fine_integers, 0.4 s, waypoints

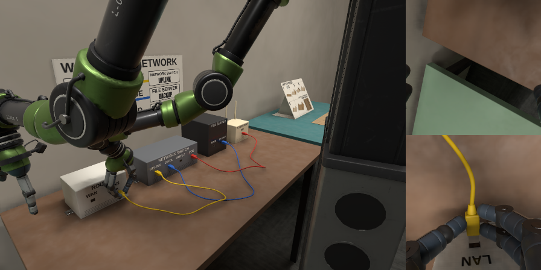R 506 -7 60, 7 4 -100, 23 97 5, 11, tips 0 -15 145, 12 13 147, -12 13 146. L 640 223 149, 34 0 -94, -94 0 -34, 126, tips 0 75 145, 12 -74 147, -12 -74 147. Base. Camera -40 490 514, 41 -84 -35, -90 -44 0
50601,-653,5967,3582,30570,713,1059,0,-1511,14463,1152,1259,14657,-1151,1256,14632,63977,22279,14935,-20341,20329,-3594,12610,0,7519,14543,1152,-7408,14653,-1151,-7408,14653,0,0,0

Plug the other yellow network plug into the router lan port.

50780,-667,5957,3560,30581,775,0,0,-980,14265,1152,757,14465,-1151,834,14466,63971,22282,14927,-20346,20333,-3595,12610,0,7519,14542,1151,-7410,14652,-1152,-7410,14652,-6,-5,3
